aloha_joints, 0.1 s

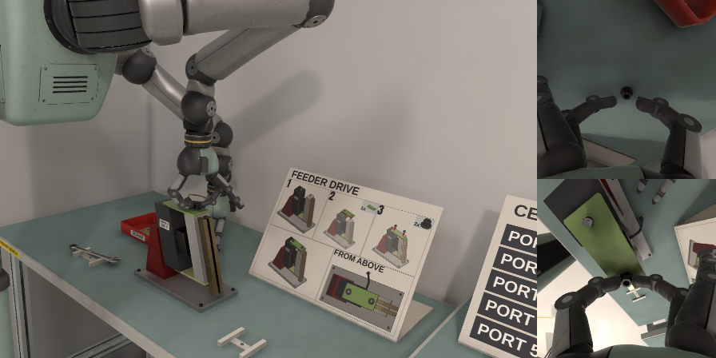R joints 101 20 -124 128 -60 -9 -145, 349 -94 211, 0 0 -100, 93 -37 0, 15, tips 0 -17 129, 23 98 133, 0 15 131, -23 97 133. L joints 74 5 -123 62 -52 2 7, 534 53 24, -2 -1 -100, 82 58 -2, 24, tips 0 22 129, 23 -102 129, 0 -20 131, -23 -102 129. Torso joints 864. Base. Camera -307 -938 598, 70 66 -28, 70 -71 6
[1.288, 0.085, -2.138, 1.082, -0.916, 0.026, 0.125, 0.19, 0.000, 0.022, 0.129, 0.023, -0.102, 0.129, 0.000, -0.020, 0.131, -0.023, -0.102, 0.129, 1.769, 0.341, -2.164, 2.241, -1.041, -0.164, -2.536, 0.12, 0.000, -0.017, 0.129, 0.023, 0.098, 0.133, 0.000, 0.015, 0.131, -0.023, 0.097, 0.133, 0.864, 0.000, 0.000, 0.000]

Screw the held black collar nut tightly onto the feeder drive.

[1.290, 0.086, -2.138, 1.086, -0.917, 0.025, 0.127, 0.19, 0.000, 0.021, 0.129, 0.023, -0.102, 0.130, 0.000, -0.020, 0.131, -0.023, -0.102, 0.129, 1.742, 0.357, -2.134, 2.242, -1.074, -0.173, -2.130, 0.00, 0.000, -0.013, 0.127, 0.023, 0.092, 0.138, 0.000, 0.005, 0.127, -0.023, 0.091, 0.138, 0.864, 0.000, 0.000, 0.000]
